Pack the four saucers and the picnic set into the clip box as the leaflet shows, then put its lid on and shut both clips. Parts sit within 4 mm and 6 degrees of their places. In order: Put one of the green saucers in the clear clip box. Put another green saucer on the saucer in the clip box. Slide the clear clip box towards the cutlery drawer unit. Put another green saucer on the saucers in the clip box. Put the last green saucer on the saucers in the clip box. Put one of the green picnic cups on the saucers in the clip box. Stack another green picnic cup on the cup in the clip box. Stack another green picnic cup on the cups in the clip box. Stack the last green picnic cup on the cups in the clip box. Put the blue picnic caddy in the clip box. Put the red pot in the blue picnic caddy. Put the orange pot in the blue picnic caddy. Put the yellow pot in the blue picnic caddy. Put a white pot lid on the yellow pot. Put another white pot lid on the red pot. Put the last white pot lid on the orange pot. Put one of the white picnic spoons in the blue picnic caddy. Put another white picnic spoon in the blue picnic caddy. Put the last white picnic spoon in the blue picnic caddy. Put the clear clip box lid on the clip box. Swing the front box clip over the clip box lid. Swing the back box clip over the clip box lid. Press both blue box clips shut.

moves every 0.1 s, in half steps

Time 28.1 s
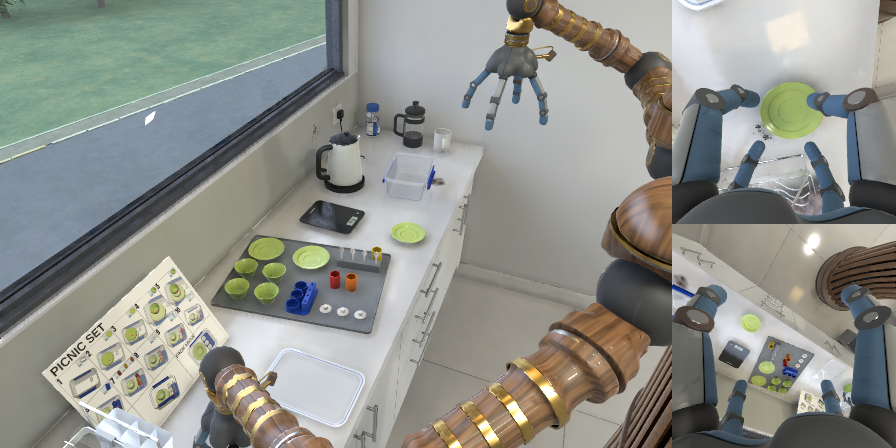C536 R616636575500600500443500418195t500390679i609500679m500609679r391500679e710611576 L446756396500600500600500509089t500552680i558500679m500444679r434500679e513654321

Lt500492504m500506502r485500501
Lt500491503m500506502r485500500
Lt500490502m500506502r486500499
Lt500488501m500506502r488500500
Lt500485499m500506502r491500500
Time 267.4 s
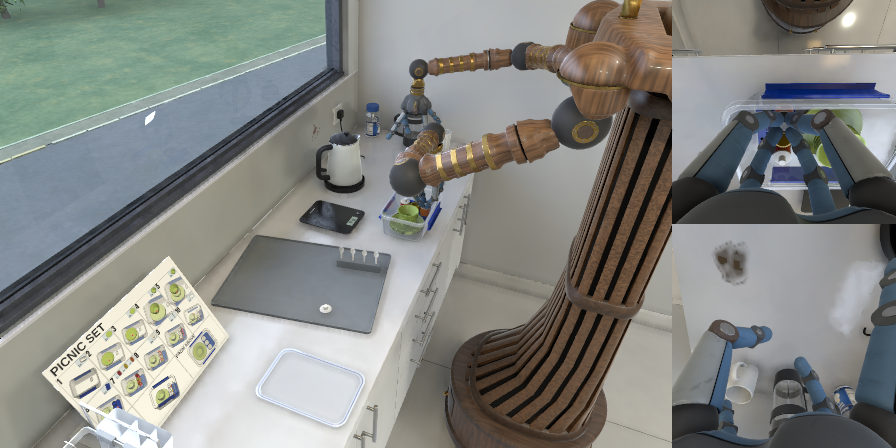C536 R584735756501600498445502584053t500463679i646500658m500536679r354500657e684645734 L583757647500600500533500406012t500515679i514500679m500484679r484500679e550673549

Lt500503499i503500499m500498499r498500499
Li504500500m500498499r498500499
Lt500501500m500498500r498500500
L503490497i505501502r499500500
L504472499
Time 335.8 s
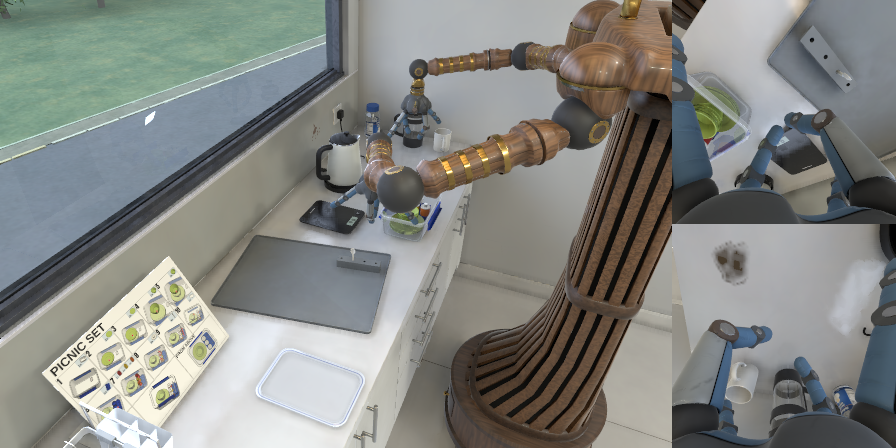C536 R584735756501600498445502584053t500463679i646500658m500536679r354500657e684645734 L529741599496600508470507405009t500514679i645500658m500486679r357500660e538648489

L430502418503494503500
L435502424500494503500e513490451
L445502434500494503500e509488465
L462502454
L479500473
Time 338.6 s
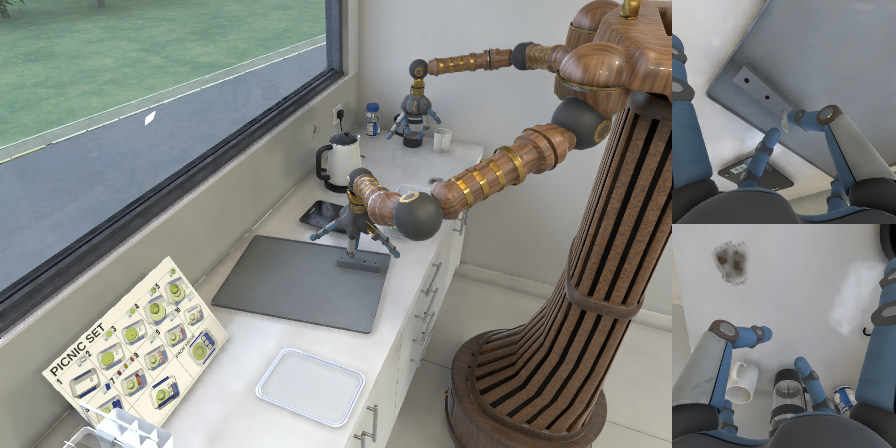C536 R584735756501600498445502584053t500463679i646500658m500536679r354500657e684645734 L512757575493599510475508403020t500520679i646500658m500480679r357500661e545655473

Lt500496500m500505500
Lt500496500m500505500
Lt500496500m500505500
Lt500495500m500506500
Lt500495500m500506499
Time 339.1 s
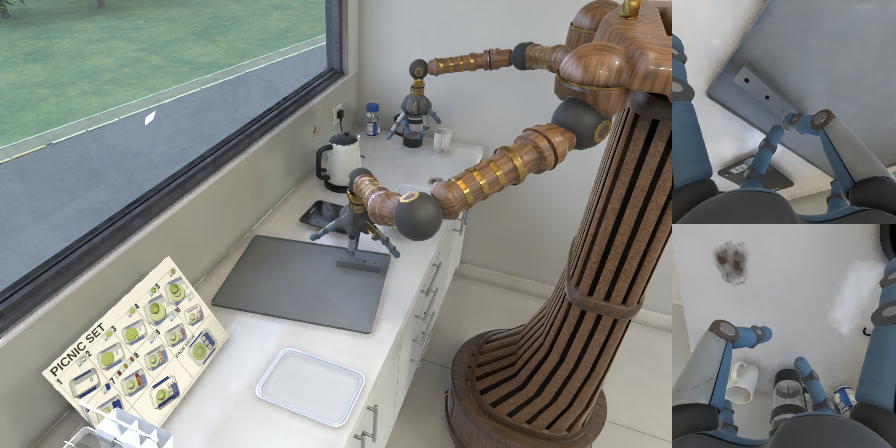C536 R584735756501600498445502584053t500463679i646500658m500536679r354500657e684645734 L512757575493599510475508403006t500513679i646500658m500487679r358500661e545655473

Lt500495500m500506499
Lt500495500m500506500
L502496499t500499499m500502499
L500488497t500496496i497500503m500508494r498500499
L500478497t500492494i492500506m500514490r503500502
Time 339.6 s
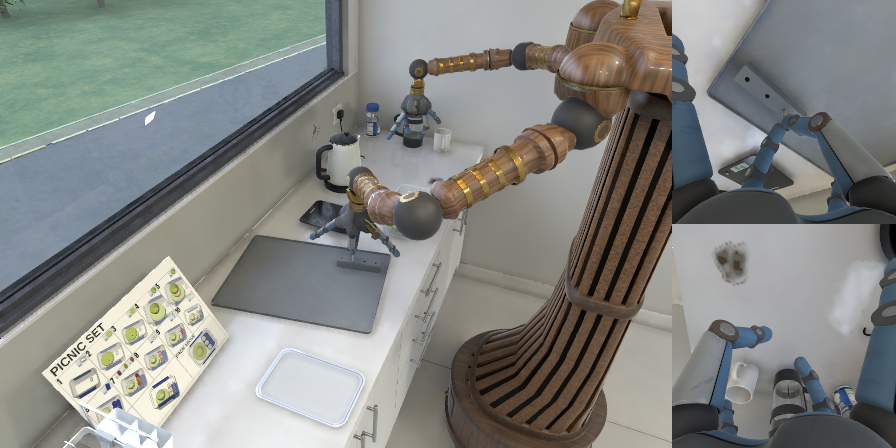C536 R584735756501600498445502584053t500463679i646500658m500536679r354500657e684645734 L511755575493599510475507403000t500510678i644500659m500491678r357500660e545654473

L500472497t500490494m500514490r507500506
L503472497t500491495i492500506m500513492r508500506
L503474497i492500506r508500506
L500480497i492500505r508500506
L502488499i492500505r508500505
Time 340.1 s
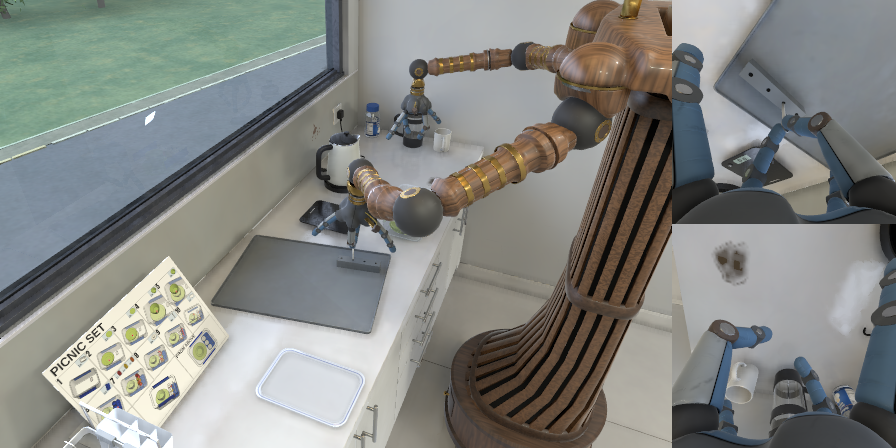C536 R584735756501600498445502584053t500463679i646500658m500536679r354500657e684645734 L511749575493599510475508403000t500510678i631500669m500491678r368500669e545651471

Li492500505r508500505
Li492500505r504500502
Li492500505r505500503
L500496497i491500504r505500502
L502480499
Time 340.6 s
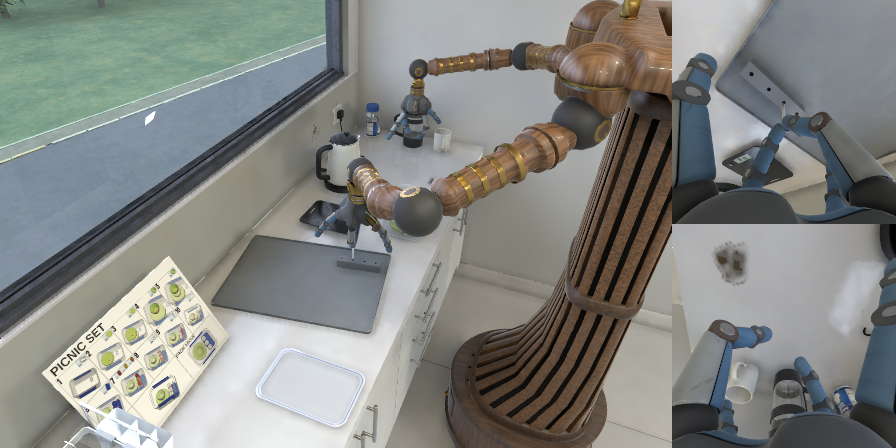C536 R584735756501600498445502584053t500463679i646500658m500536679r354500657e684645734 L511748575493599510475508403000t500510678i618500676m500491678r378500675e545651471

L503458500i495500502r503500501e490472504
L512434511r505500502
L524420524500502500500
L544428544499504498500
L558444560499506498500
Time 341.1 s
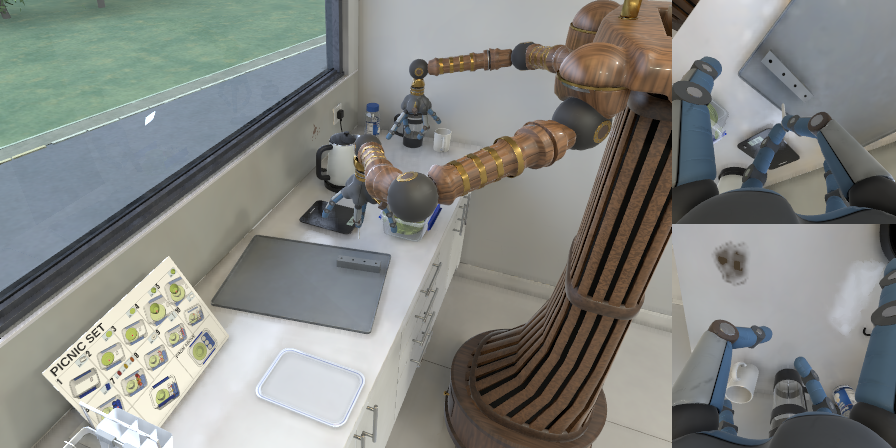C536 R584735756501600498445502584053t500463679i646500658m500536679r354500657e684645734 L518731582493599509473507404000t500510678i615500677m500491678r383500676e542642473

L569466572498506501500e473488566
L573480577498506501500e474496576
L574490578499506498500e476504582
L576494577499506498500e480510587
L576496577500506500500e484512588
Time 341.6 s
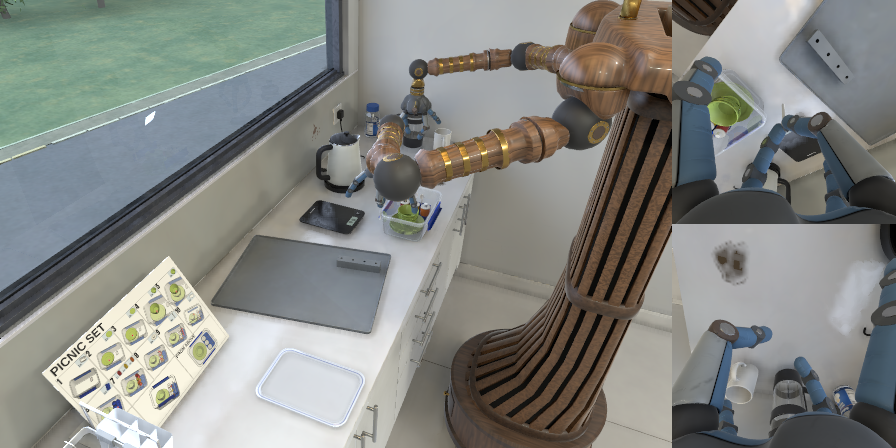C536 R584735756501600498445502584053t500463679i646500658m500536679r354500657e684646734 L538727604493599508468505405000t500510678i615500677m500491678r384500677e535641493

L576498577500506500500e489512590
L577498576500506500500e493512594
L577498576500506500500e497514596
L576500577500506500500e501512601
L574500578500506500500e505510600
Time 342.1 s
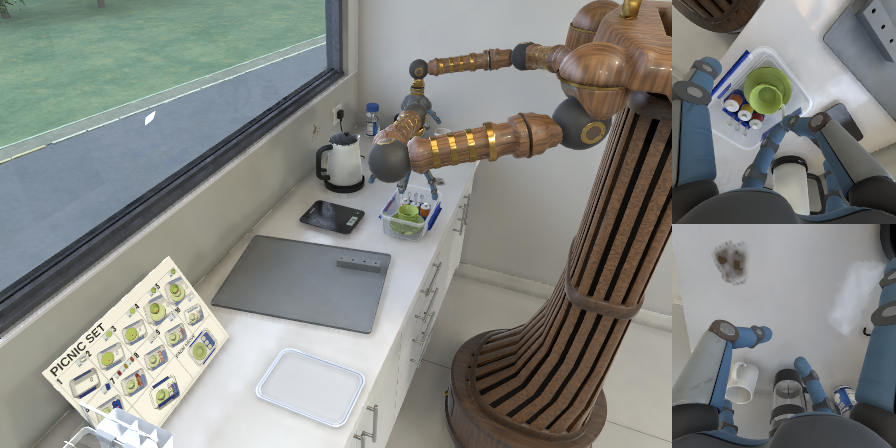C536 R584735756501600498445502584053t500463679i646500658m500536679r354500657e684645734 L558727626493600508463505407000t500510678i615500677m500491678r384500677e533644518

L576498577500506500500e511510600
L576498574500506500500e516510600
L576502574503506500500e522510601
L575504573503506500500
L568506568500506500500
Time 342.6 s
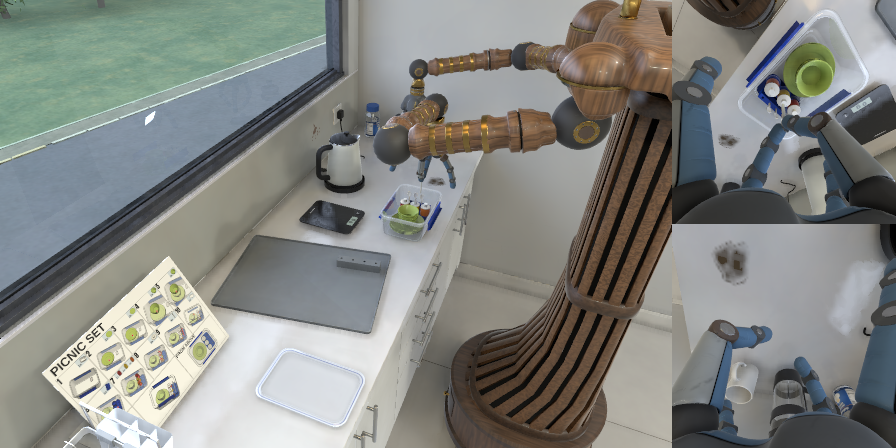C536 R584735756501600498445502584053t500463679i646500658m500536679r354500657e684645734 L579728647494600507458504409000t500510678i615500677m500491678r384500677e538646545

L558506560500506500500
L541506541
L526504520
L512502505e506498516
L506500500
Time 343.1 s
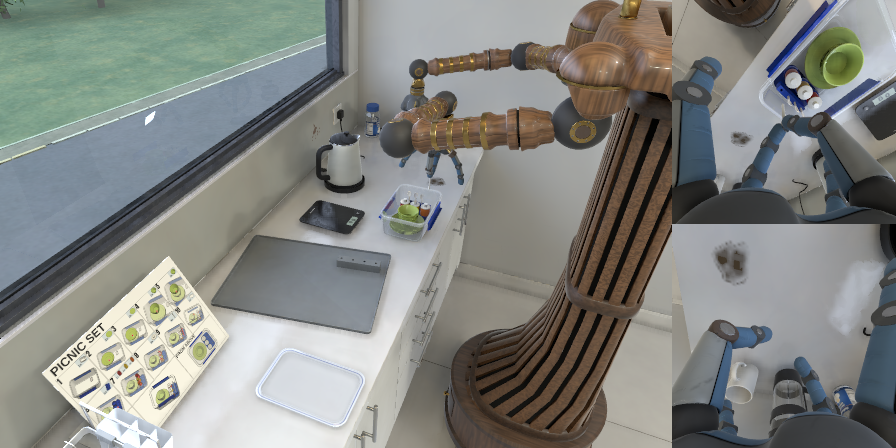C536 R584735756501600498445502584053t500463679i646500658m500536679r354500657e684645734 L587730656494600507456504410000t500510678i615500677m500491678r384500677e543648558

hold
hold
hold
L502516499500502500500
L503538500
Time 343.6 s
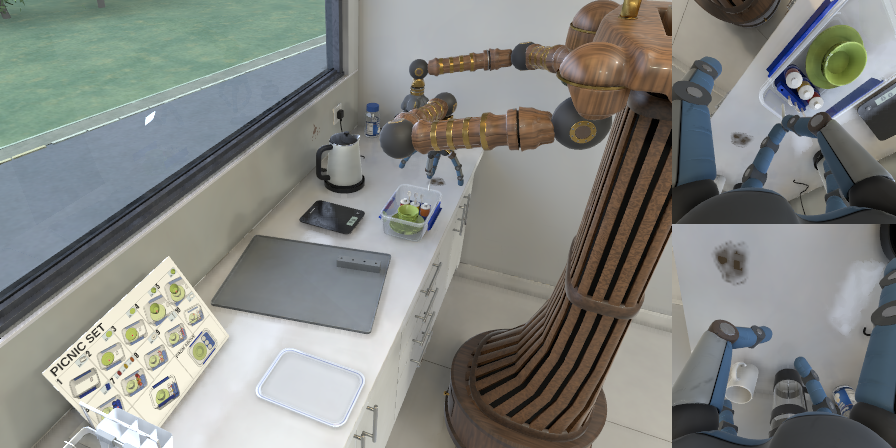C536 R584735756501600498445502584053t500463679i646500658m500536679r354500657e684645734 L587732656494600507455504411000t500510678i615500677m500491678r384500677e543648559

L503560497498502501500
L503566497
L503552497e511526504
L502532496e505510503
L500514497e504508502
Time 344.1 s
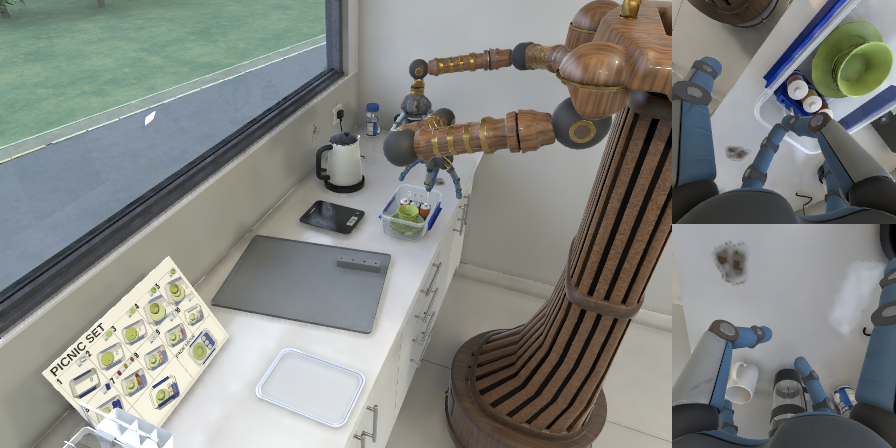C536 R584735756501600498445502584053t500463679i646500658m500536679r354500657e684645734 L587746656494600507455503411000t500510678i615500677m500491678r384500677e546655560

Le503504503
L502500496
hold
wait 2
L500500497
L500502497499498498500
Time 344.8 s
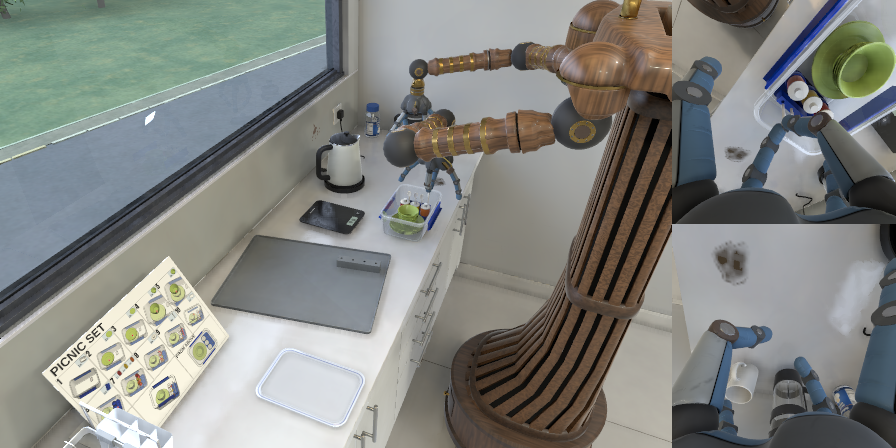C536 R584735756501600498445502584053t500463679i646500658m500536679r354500657e684645734 L587746656494600507455503411000t500510678i615500677m500491678r384500677e546656559

L502504496
L503504497499498498500
L502506496499500498500
L500508497499500498500
L500510497
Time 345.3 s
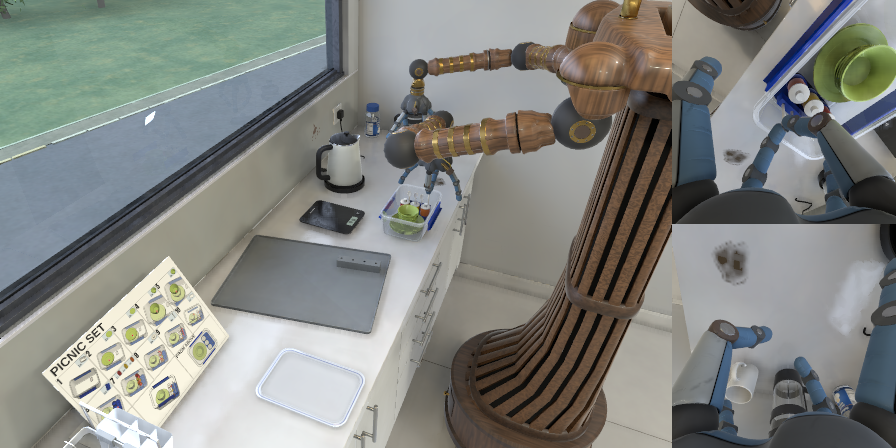C536 R584735756501600498445502584053t500463679i646500658m500536679r354500657e684645734 L587748656495600505456502410000t500510678i615500677m500491678r384500677e547657560

L500510497
L500510497
L500510497
L503508497
L503506497
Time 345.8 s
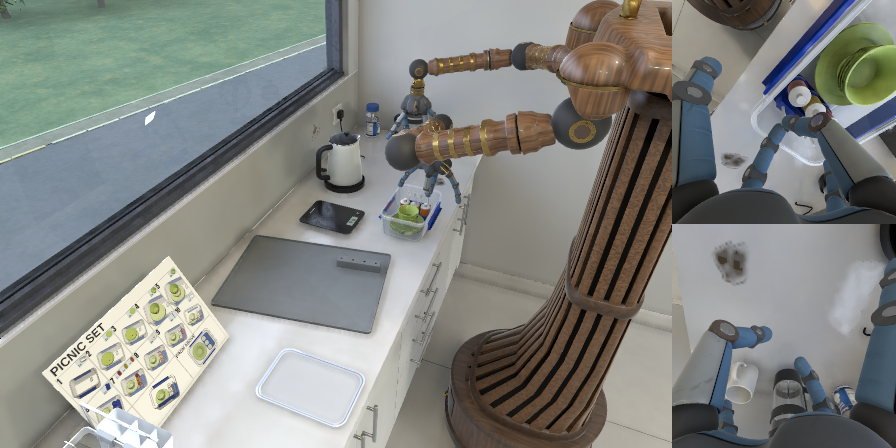C536 R584735756501600498445502584053t500463679i646500658m500536679r354500657e684645734 L587751656495600505456502410000t500510678i615500677m500491678r384500677e547659560

hold
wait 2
Lt500496498m500507496
Lt500499500m500501500
Lt500501500m500499500
Lt500501500m500498500
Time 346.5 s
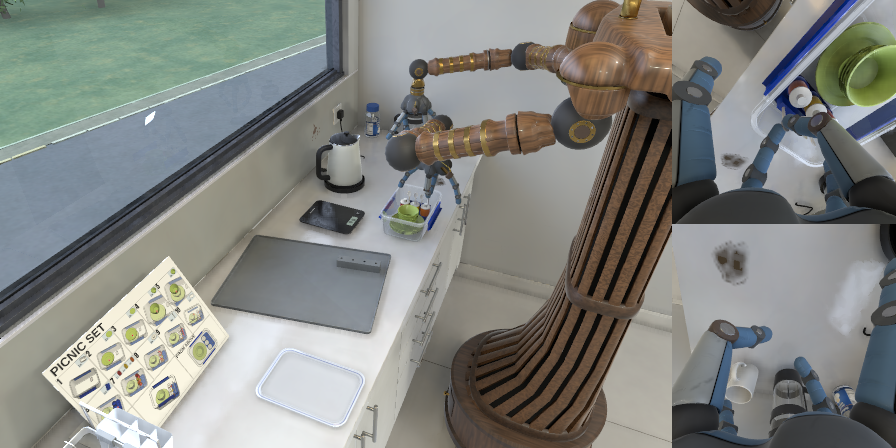C536 R584735756501600498445502584053t500463679i646500658m500536679r354500657e684645734 L587752656495600505456502410001t500511679i615500677m500490679r384500677e548659560

Lt500502499m500498499
hold
hold
hold
L500490497
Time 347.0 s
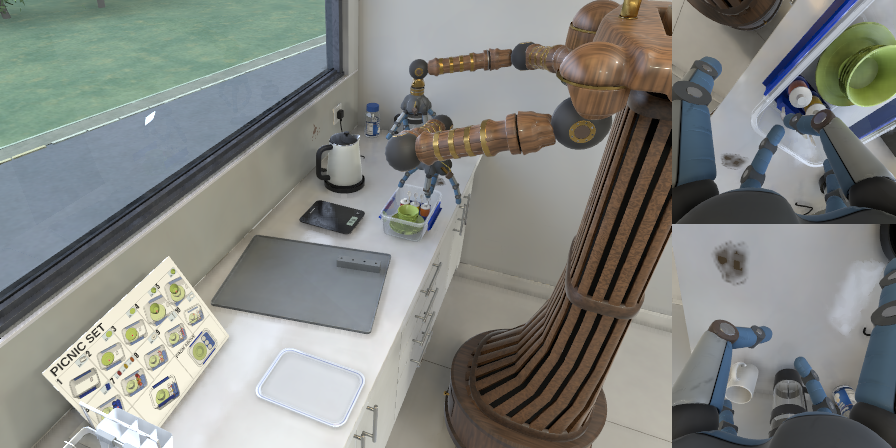C536 R584735756501600498445502584053t500463679i646500658m500536679r354500657e684645734 L587752656495600505456502410005t500513678i615500677m500488678r384500677e548659560

L500474497
L500456497t500501501i511500494m500499501r489500494
L502442499i520500489m500498501r483500491e491468508
L502446517t500501501r483500490
L504466553t500501500i514500491r484500490
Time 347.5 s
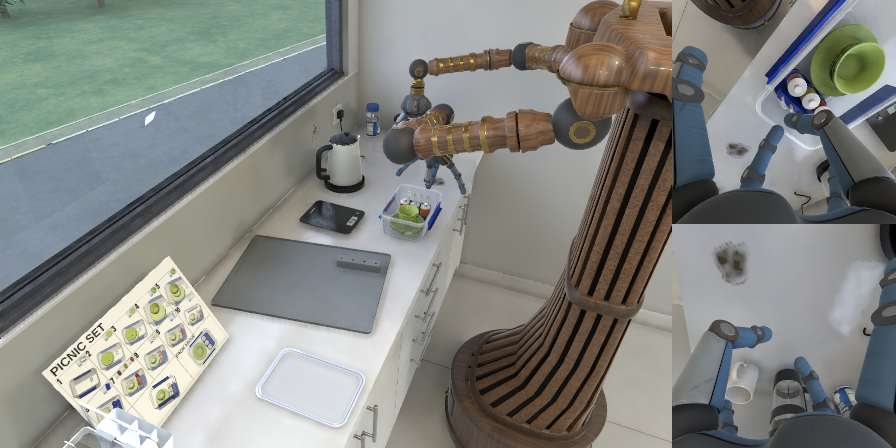C536 R584735756501600498445502584053t500463679i646500658m500536679r354500657e684645734 L587741658495600506456503410008t500514679i632500668m500487679r369500669e546653561

L504488574t500501500i512500491m500499500r487500490
L502498575i510500492r490500492
L502502557i507500494e531494553
L501502534i504500497
L499500514r495500496
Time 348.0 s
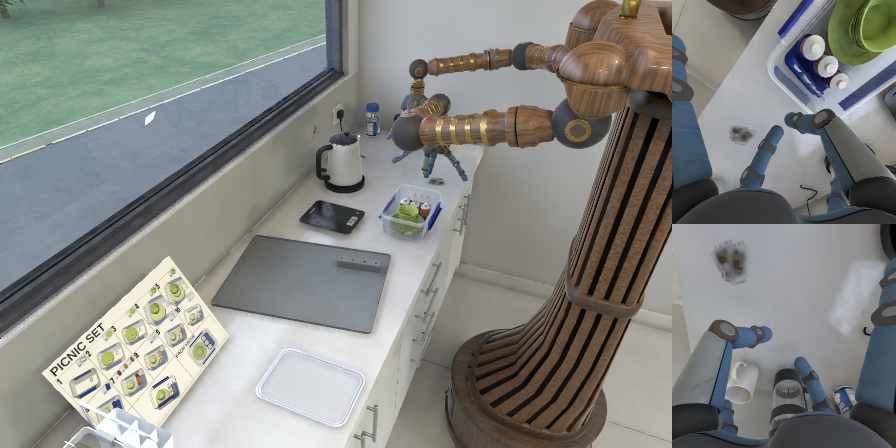C536 R584735757501600498445502584053t500463679i646500658m500536679r354500657e684645734 L587740675495600504456502410009t500515679i645500658m500486679r358500661e553652575

L500500503r495500496
L502500499r497500497
hold
Lr499500499
L502498499r497500497
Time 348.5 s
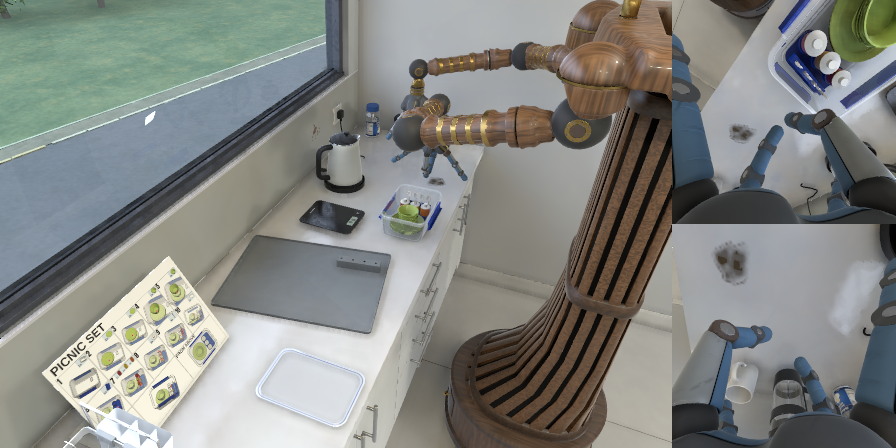C536 R584735756501600498445502584053t500463679i646500658m500536679r354500657e684645734 L587740676495600505456502410009t500515679i646500658m500486679r357500660e554652576

hold
hold
hold
Lr496500496
L499498498
L488498505
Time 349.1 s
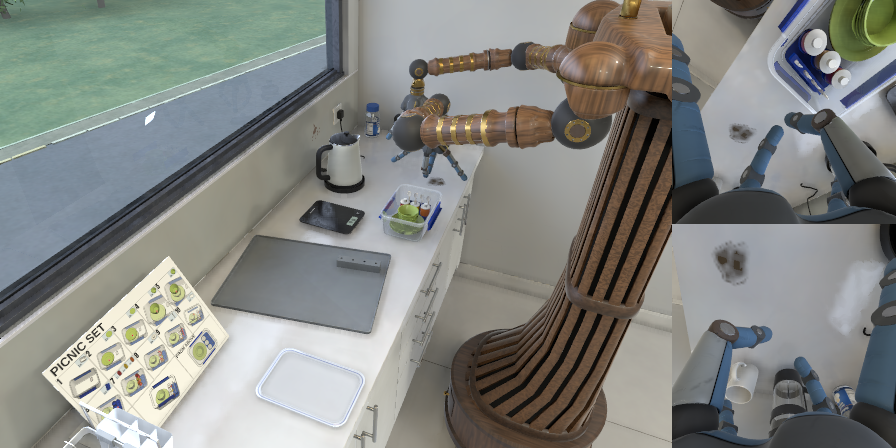C536 R584735756501600498445502584053t500463679i646500658m500536679r354500657e684645734 L587740676495600505456502410009t500515679i646500658m500486679r357500660e554652576

L474498512
L458498519
L452498521
L462498517
L478498509e506492513
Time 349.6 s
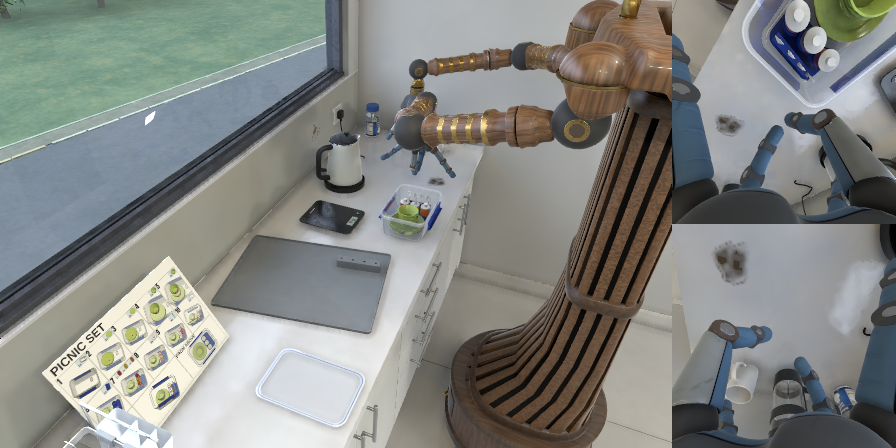C536 R584735756501600498445502584053t500463679i646500658m500536679r354500657e684645734 L576740681496600505456502410009t500515679i646500658m500486679r357500660e555652578

L491498502
L497496500
hold
hold
L500498497
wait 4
L502498496
hold
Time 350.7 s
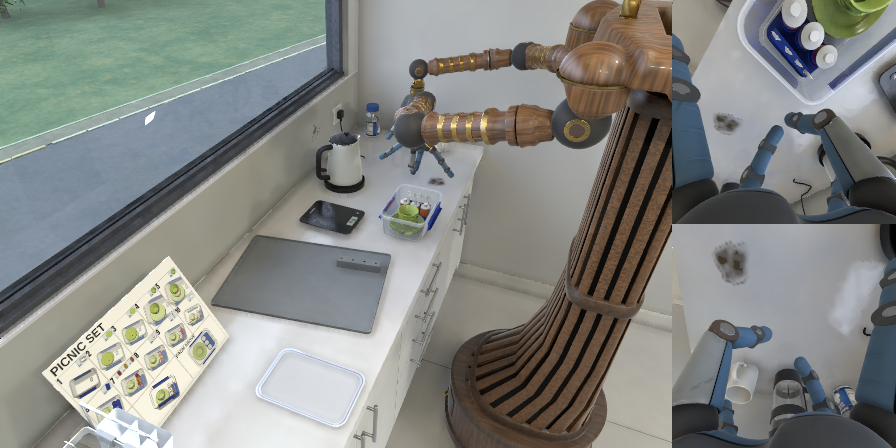C536 R584735756501600498445502584053t500463679i646500658m500536679r354500657e684645734 L575740682495600505456502410009t500515679i646500658m500486679r357500660e555650578

hold
L493508501498500494500
L483518505495500488500
L474530510491500484500
L472536511490500480500
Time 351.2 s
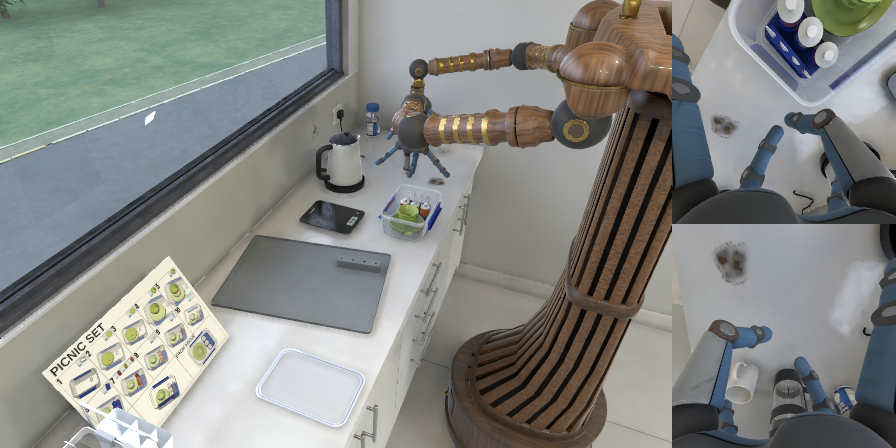C536 R584735756501600498445502584053t500463679i646500658m500536679r354500657e684645734 L571745684505600500456502410009t500515679i646500658m500486679r357500660e558653581

L478528509493500483500
L487516503496500490500
L496504498
L500500497
hold
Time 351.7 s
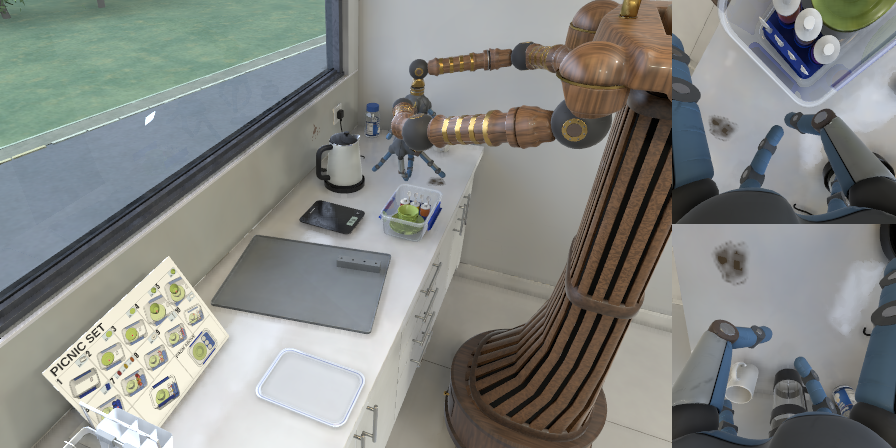C536 R584735756501600498445502584053t500463679i646500658m500536679r354500657e684645734 L569749685512599497456502410009t500515679i646500658m500486679r357500660e562656585

L502498496
hold
hold
hold
L496488480500496500500t500503500m500496500
L488476462500492500500t500509500m500491500
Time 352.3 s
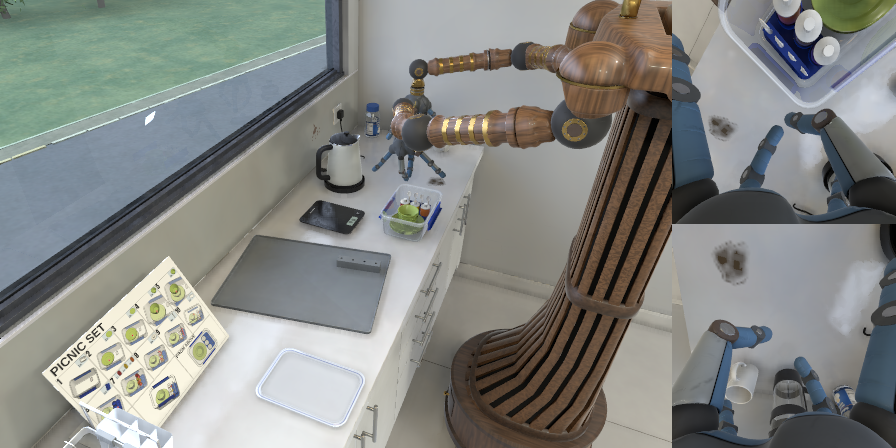C536 R584735756501600498445502584053t500463679i646500658m500536679r354500657e684645734 L569748684512599497457502410011t500515679i646500658m500485679r357500660e561656583

L477462440500490500500t500514500m500486500e455486449
L471454424498486501500t500517500m500483500e448482434
L465456408497482500500t500517501m500481501e447488421
L465468400497482500500t500517501m500481501e452494415
L463478397496482501500t500517500m500481500e458498409
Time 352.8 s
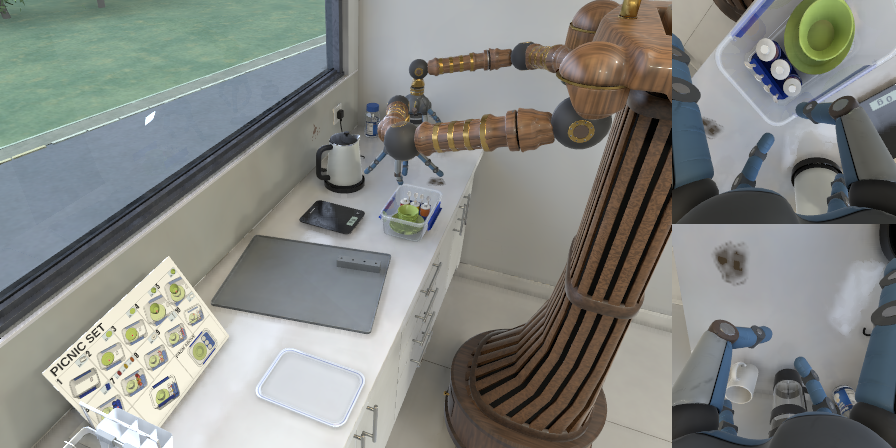C536 R584735756501600498445502584053t500463679i646500658m500536679r354500657e684645734 L561738663511599498470502405058t500539679i646500658m500462679r357500660e546653561

L464486396496480501500t500518500m500481500e465502411
L464492396496480501500t500518500m500481500e470504409
L461494395497480500500t500518500m500481500e476504409
L461498395497480500500t500517500m500481500e482506407
L461500395496480501500t500517500m500481500e488506407
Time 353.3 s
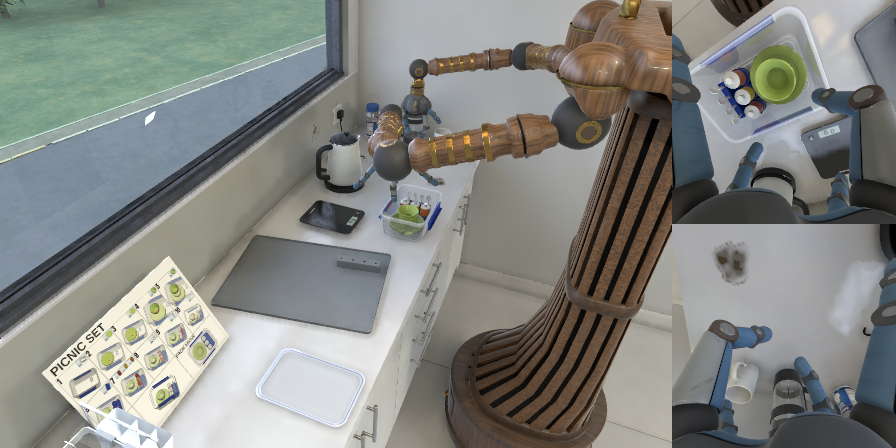C536 R584735756501600498445502584053t500463679i646500658m500536679r354500657e684645734 L550736636509600499489500401115t500568679i646500658m500433679r357500660e537653533

L461500395496480501500t500517500m500482500e490500410
L460500397497480500500t500518500m500482500e494498409
L460500397497480500500t500518500m500482500e500502406
L463500397496480501500t500516500m500482500e504500411
L464500396497482503500t500516499m500482499e509498410
